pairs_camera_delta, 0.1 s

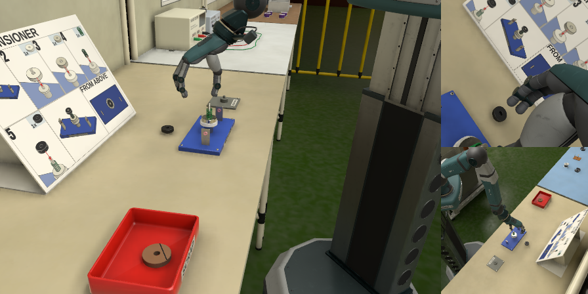R -52 -136 929, -3 89 46, -100 2 -10, 56, tips 15 11 124, 24 82 125, 7 82 125. Base. Camera 424, 3 -89 -46

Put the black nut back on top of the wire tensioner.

position x=-46 y=-2 z=+7 rotation rx=+0.0 ry=+1.1 rz=+0.6 grip=+1 thumb thumb_x=+0 thumb_y=+0 thumb_z=+0 index index_x=+0 index_y=+0 index_z=+0 middle middle_x=+0 middle_y=+0 middle_z=+0 | base forward=+0 left=+0 turn_left=+0.0
